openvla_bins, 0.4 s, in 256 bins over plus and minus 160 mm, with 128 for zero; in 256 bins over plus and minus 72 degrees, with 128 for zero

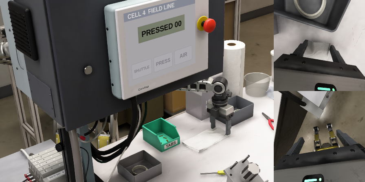R -365 -19 1947, 6 90 44, -98 -2 18, 110. L 365 165 1926, 10 90 42, 63 27 -73, 74. Camera 1033, -6 -90 -44

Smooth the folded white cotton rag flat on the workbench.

128 128 128 128 128 128 255 124 114 118 127 128 128 172
